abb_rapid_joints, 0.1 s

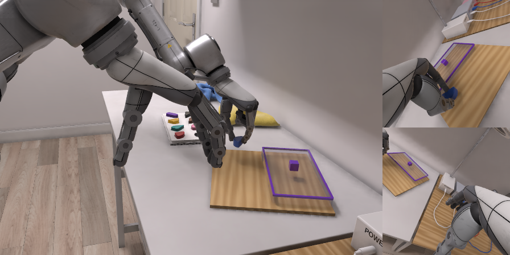R joints 61 92 -23 136 89 -90 63, 503 -330 1022, 0 0 -100, 100 0 0, 104, tips 9 -10 133, 25 112 135, 7 113 135, -11 113 131. L joints 126 43 -136 103 87 -9 54, 714 62 872, 4 -2 -100, -79 61 -4, 6, tips 16 -35 134, 17 -67 135, 7 -48 68, -11 -46 61. Torso joints 508. Base. Camera 470 -773 1235, 14 92 -37, 99 -14 2
T_ROB_R: MoveAbsJ [60.9,92.0,-22.8,136.5,89.3,-89.6,62.7], vmax, fine, tool0;
T_ROB_R: g_MoveTo 103.7;
T_ROB_R: Set_thumb [8.8,-9.9,133.1];
T_ROB_R: Set_index [24.9,112.3,134.9];
T_ROB_R: Set_middle [6.5,112.7,135.3];
T_ROB_R: Set_ring [-11.4,113.1,131.3];
T_ROB_L: MoveAbsJ [126.3,42.7,-136.0,103.4,86.7,-9.2,53.8], vmax, fine, tool0;
T_ROB_L: g_MoveTo 6.3;
T_ROB_L: Set_thumb [16.1,-35.4,133.8];
T_ROB_L: Set_index [16.9,-67.4,134.9];
T_ROB_L: Set_middle [7.0,-48.3,68.2];
T_ROB_L: Set_ring [-10.8,-45.7,60.7];
Set_torso [508.2];
Set_base [0.0,0.0,0.0];

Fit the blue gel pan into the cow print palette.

T_ROB_R: MoveAbsJ [61.3,91.7,-22.8,136.4,89.3,-89.9,62.8], vmax, fine, tool0;
T_ROB_R: Set_index [24.9,112.2,134.9];
T_ROB_R: Set_ring [-11.4,113.0,131.4];
T_ROB_L: MoveAbsJ [124.9,46.9,-134.2,107.4,69.6,-16.3,73.8], vmax, fine, tool0;
T_ROB_L: g_MoveTo 0.0;
T_ROB_L: Set_thumb [17.7,-53.5,127.3];
T_ROB_L: Set_index [19.4,-50.0,128.5];
T_ROB_L: Set_middle [7.0,-48.4,67.9];
T_ROB_L: Set_ring [-10.8,-46.3,60.2];
Set_torso [507.0];
Set_base [-0.1,0.0,0.0];
